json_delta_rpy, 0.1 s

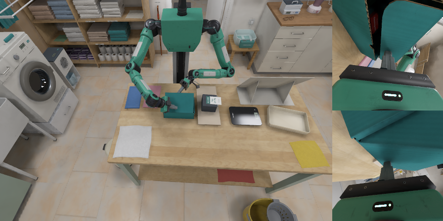R 698 -29 994, -20 74 -64, -95 0 31, 0. L 563 -13 1003, 77 -58 -28, 34 0 94, 0. Base. Camera 1433 0 1988, -58 -8 -81, -7 100 -5

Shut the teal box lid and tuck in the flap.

{"right": {"position": {"x": -0.9, "y": 0.1, "z": -0.6}}, "left": {"position": {"x": -0.6, "y": 0.1, "z": -2.9}}}
